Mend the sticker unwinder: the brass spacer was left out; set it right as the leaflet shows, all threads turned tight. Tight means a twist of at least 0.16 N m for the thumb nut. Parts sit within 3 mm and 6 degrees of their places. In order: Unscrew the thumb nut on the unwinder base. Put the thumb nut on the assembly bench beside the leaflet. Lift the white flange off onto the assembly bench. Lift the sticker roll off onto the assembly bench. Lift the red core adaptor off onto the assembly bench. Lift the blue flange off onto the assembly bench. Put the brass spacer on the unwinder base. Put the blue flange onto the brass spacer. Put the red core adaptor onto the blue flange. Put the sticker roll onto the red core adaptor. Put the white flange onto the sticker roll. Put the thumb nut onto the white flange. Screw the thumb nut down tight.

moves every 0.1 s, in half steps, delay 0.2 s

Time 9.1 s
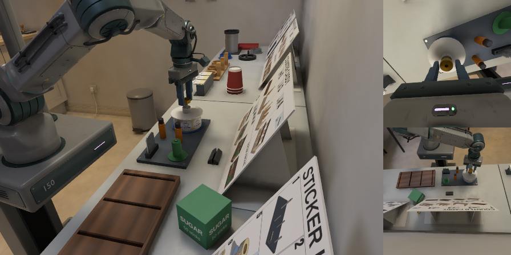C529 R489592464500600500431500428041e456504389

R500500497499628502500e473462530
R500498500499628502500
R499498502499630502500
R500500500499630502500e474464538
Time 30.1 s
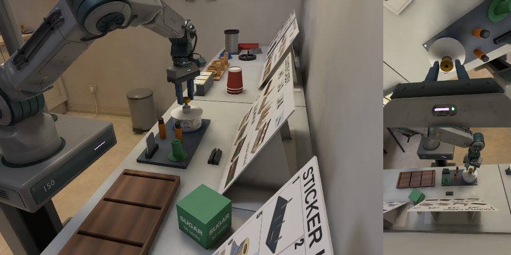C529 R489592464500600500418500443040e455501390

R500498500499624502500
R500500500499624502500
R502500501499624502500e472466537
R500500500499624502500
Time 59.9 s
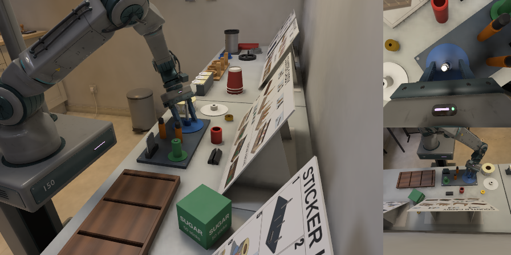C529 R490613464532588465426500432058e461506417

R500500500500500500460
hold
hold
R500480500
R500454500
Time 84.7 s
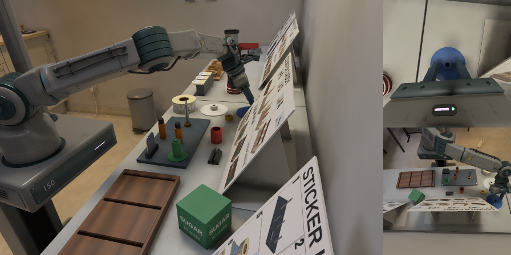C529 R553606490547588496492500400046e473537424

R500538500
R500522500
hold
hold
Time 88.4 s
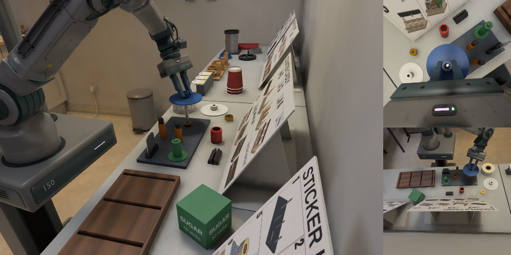C529 R490586464532588465426500433024e454497407

R500526500
R500532500
R500540500
R500554500e523532510
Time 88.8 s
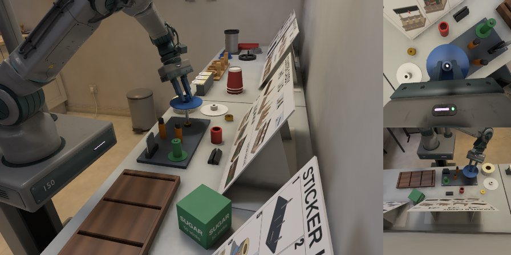C529 R490591464532588465426500433024e456499408

R500562500e527538510
R500564500e526538512
R500558500e522532514
R500544500e516526509
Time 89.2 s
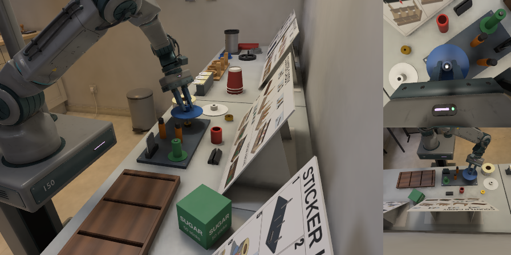C529 R491602464532588465426500433024e460506410

R500528500
R500514500
hold
hold
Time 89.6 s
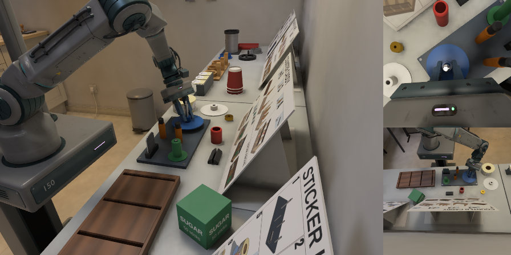C529 R491609464532588466426500432024e463509412

R500500500500500500500
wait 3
R500500500500500500534
hold
hold
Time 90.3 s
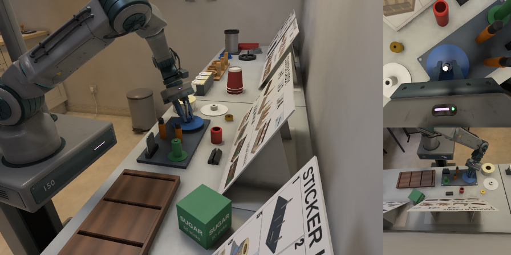C529 R491609464532588465426501432035e463509412

hold
R500490500
R500470500
R500440500
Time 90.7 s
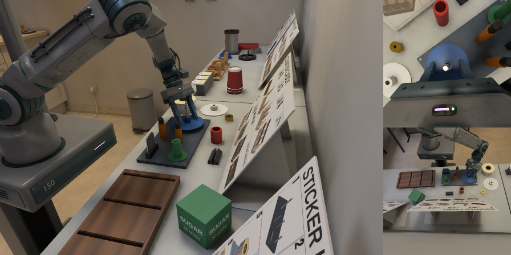C529 R491609464532588465426500432058e462509412

R498410499e468452479
R505396494e463448472
R520400480500504503500e464454468
R539422462500512503500e472468467
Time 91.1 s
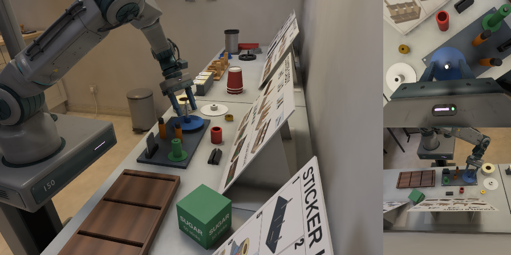C529 R491593464532588465426501432058e457500408

R560458440500518500500e489490462
R574490425500522500500e504508461
R581510418500524500500e514522465
R576526425500524500500e520530473
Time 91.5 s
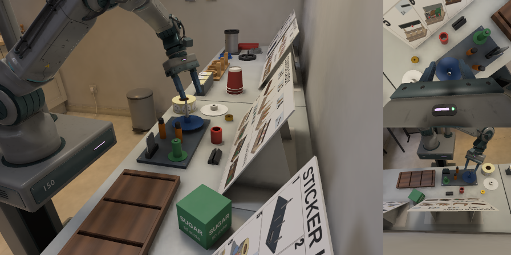C529 R499583455529588463421500439058e453497401

R562556437498518499500e530542480
R542576457498512499500e533546490
R521578478e530542497
R506560492
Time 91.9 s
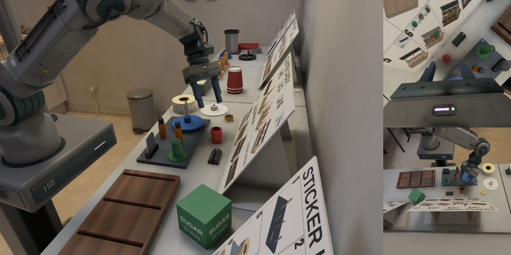C529 R513593440522588459412500452058e459505396

R500532500
hold
hold
hold
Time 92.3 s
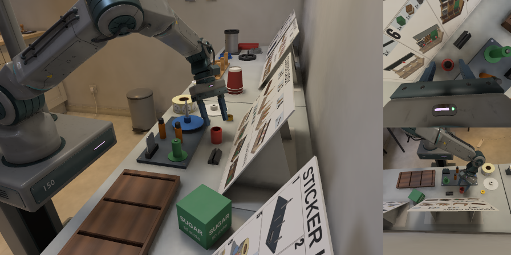C529 R514601439522588459412500452058e462509397

R498514499
R500528497
R500542500
R502544501
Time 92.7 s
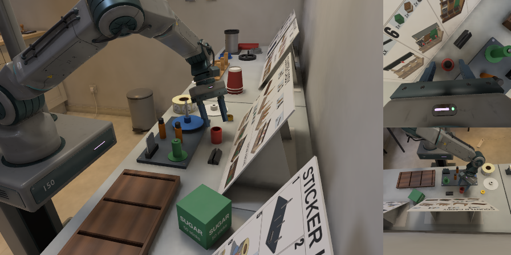C529 R514604439522588459412500452058e462510397

R500540500
R500528500
R498514499
hold
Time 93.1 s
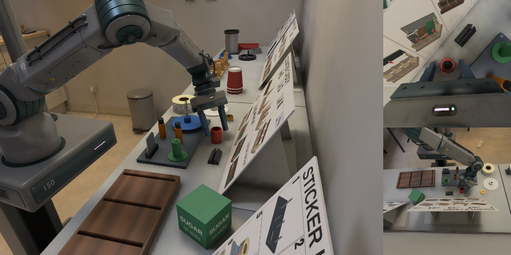C529 R514611439522588459412500452058e465514398

hold
hold
hold
R500500500500500500460
R500500500500500500460
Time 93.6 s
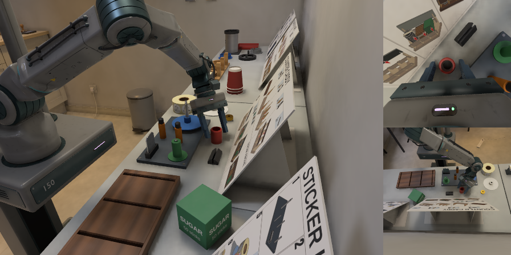C529 R514611439522588459412500452058e465514398

R500500500500500500460
hold
R500486500e498498493
R500464500
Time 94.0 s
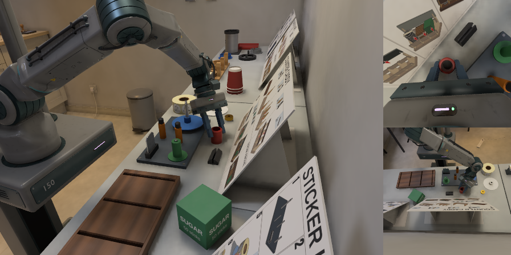C529 R514611439522588459412500452037e465514398

R500434500
R500406500
R496392505e463446492
R489390512e464450495
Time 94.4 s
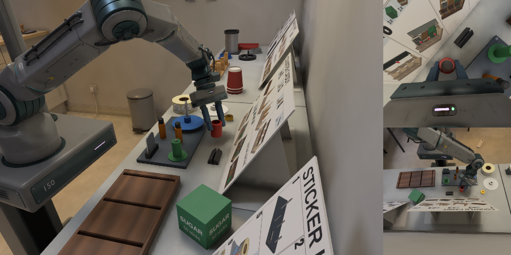C529 R514600439523588459412500452037e461508397

R472402527500496500500
R456418545500486500500
R439442562500480500500
R428468573499476502500e478472526
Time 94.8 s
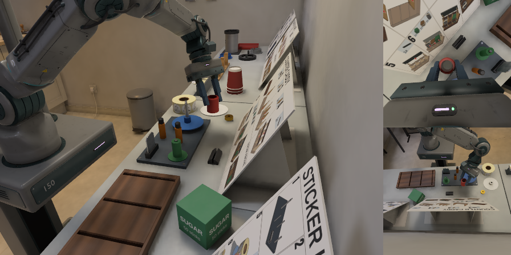C529 R510580444524588460414501449037e453497397

R425488576500476500500e487482530
R426500575500476500500e493490532
R440514560500482500500
R462532537
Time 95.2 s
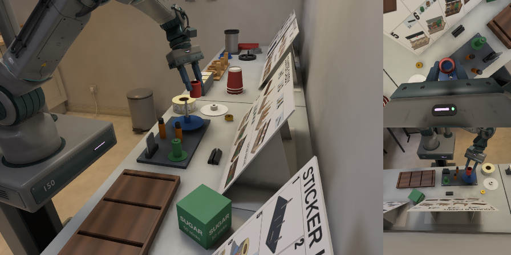C529 R495576459531588464424500436037e450493403

R484536515
hold
hold
hold
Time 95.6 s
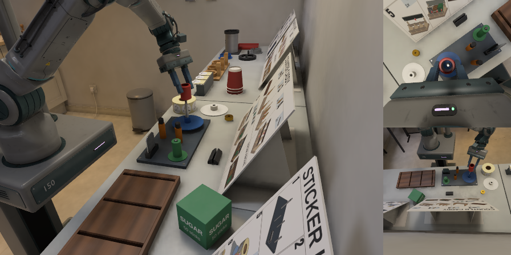C529 R490582464532588465426500433037e451494407

hold
R501522498
R501544498
R500568500e530534510
R500574500e533540510
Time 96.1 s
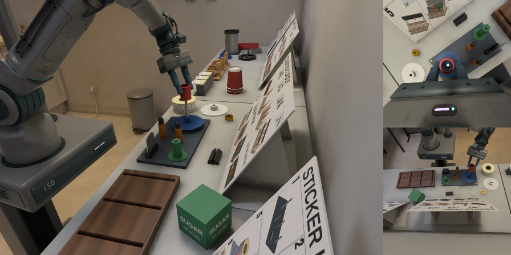C529 R490584464532588465426500433037e453496408

R498566499
R500548500
R498536499
R500532500
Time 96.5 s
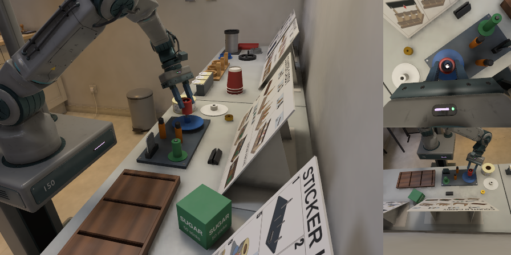C529 R491598464532588465426500433037e458503410

R500530500
R500524500
R498514499
hold
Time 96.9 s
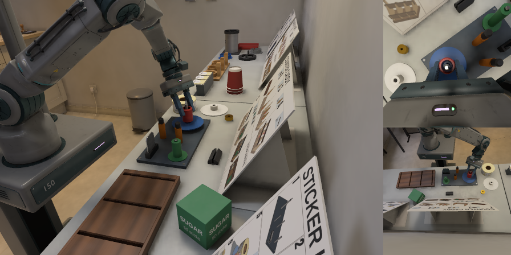C529 R491604464532588465426500432037e460506411

hold
R500500500
hold
hold
hold
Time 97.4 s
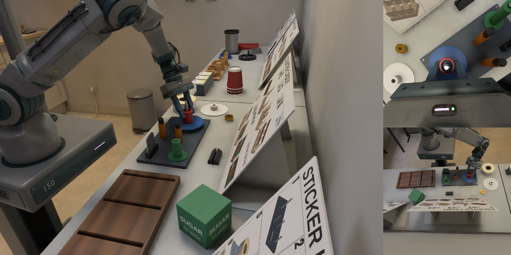C529 R491604464532588465426500432037e460506411

R500500500500500500540
R500500500500500500540
R500500500500500500540
R500500500500500500540
hold
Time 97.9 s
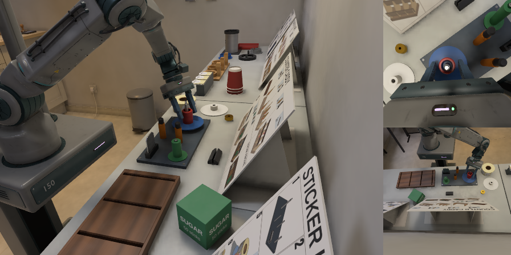C529 R491605464532588465426500432079e460506411

hold
R498492499
R498472499
R498446499
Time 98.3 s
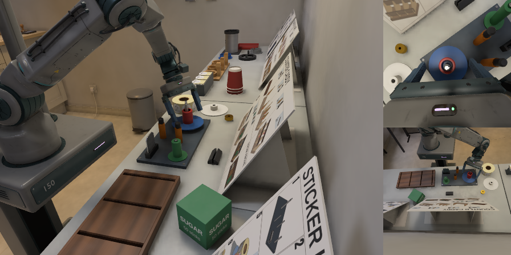C529 R491604464532588465426500432110e460506411

R501420498
R500410510502498501500e468460486
R496420535502494501500e479474504
R493444562500488500500e492492531
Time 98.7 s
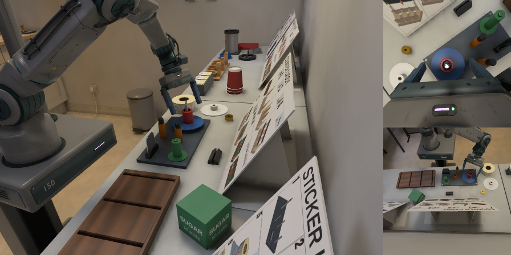C529 R491593464532588465426500432110e455498409

R491472588498484499500e505510556
R487492603500480500500
R487502608500480500500
R488506606500478500500
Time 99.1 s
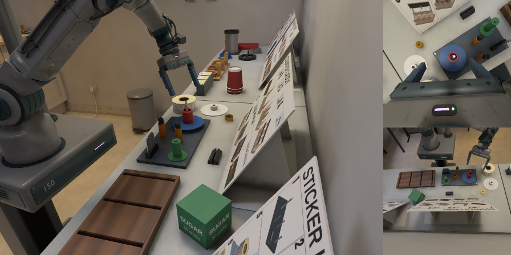C529 R489583477535588468432500426110e455499418

R487514603500478500500e511538576
R490532593500480500500e513546570
R490560573500486500500e515552564
R492576547e513550550
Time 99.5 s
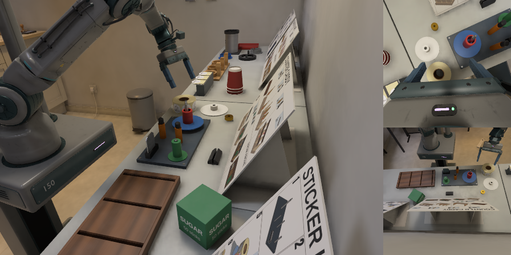C529 R487585498538588473444499417110e457506433

R496572522501498498500e513540530
R500552507e510528513
hold
R498508499
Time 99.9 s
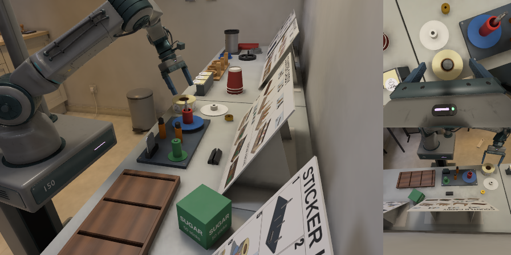C529 R486598507540588475448500415110e459515441

hold
hold
R501514498
R501532498
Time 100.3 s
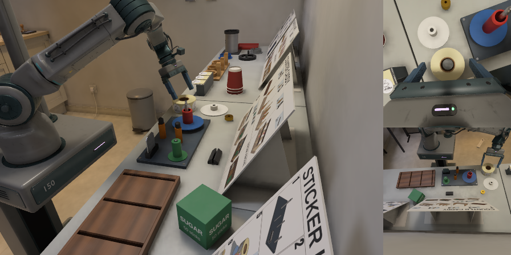C529 R486600507540588475448500415110e460515441

R500548500
R500550500
R498542499
R498530499
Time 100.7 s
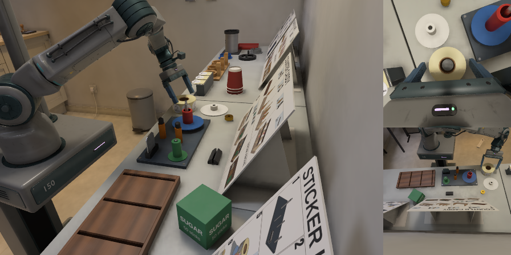C529 R486607507540588475448500415110e461519443

R500514500
hold
R500500500
hold
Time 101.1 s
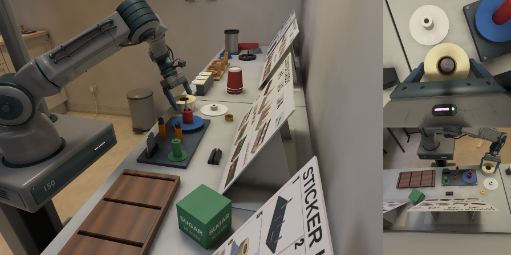C529 R486612507540588475448500415110e462521443

hold
R500500500500500500460
R501500498500500500460
R500500500500500500460
R500500500500500500490
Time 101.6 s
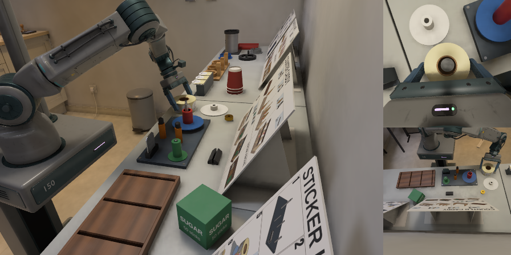C529 R486612507540588476448500415099e462521444

R500488500500500500490e502498494
R500466500500500500490e498486489
R501434498e492468484
R500406500e483452482
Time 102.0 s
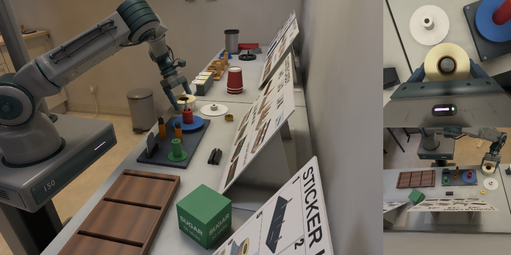C529 R486610507540588476448500415099e462520443

R501394496e478444476
R502392487e477444470
R505400466500504500500
R508414443500510500500
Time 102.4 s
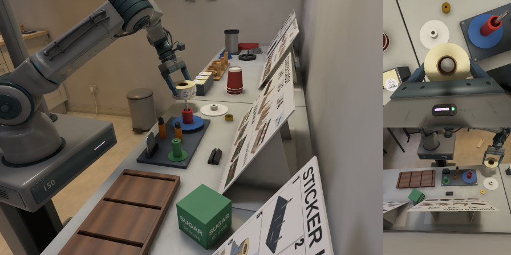C529 R486588505540588476448500415099e458510438

R510438417500516500500
R510462403500520500500
R512480394500522500500e489466422
R512490391499522502500e490472423
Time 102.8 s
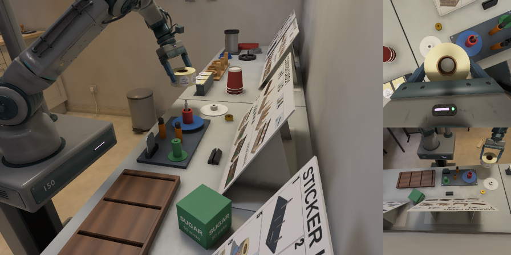C529 R488578491538588472440501420099e454499425

R511498393499522502500e487476428
R511502398500520500500e484476435
R507514420498516499500e489488452
R506528452
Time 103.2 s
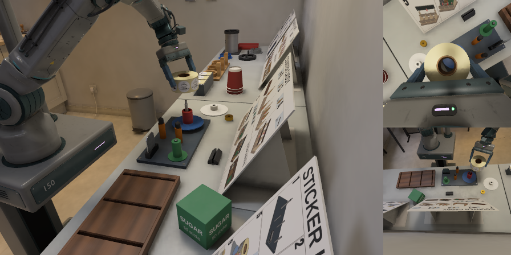C529 R490577468533588467428500431099e451494410

R502532481
R501518496
R498504499
hold
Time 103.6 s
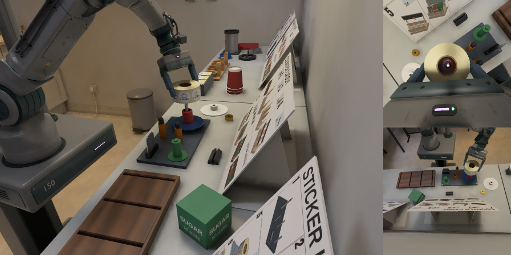C529 R491582464532588465426500432099e451494407

hold
R500520500
R499542502
R499554502
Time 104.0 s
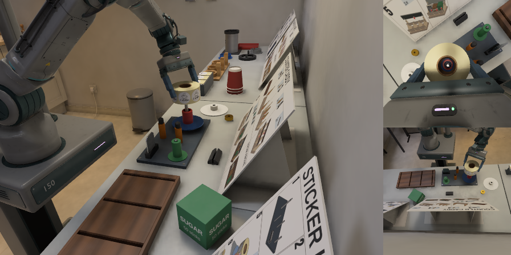C529 R491584464532588465426500432099e452495407

R497550500
R498542499e521524506
R498538499
R500544500
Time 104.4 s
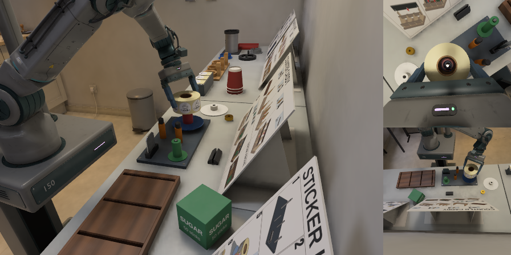C529 R491595464532588465427500432099e456500409

R497554500
R499548502
R498532499
R498514499
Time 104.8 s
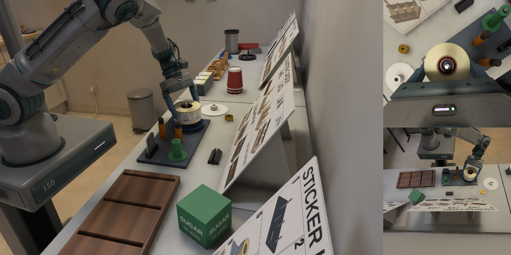C529 R491605464532588465427500432099e460505412

hold
hold
R500498500
hold
hold
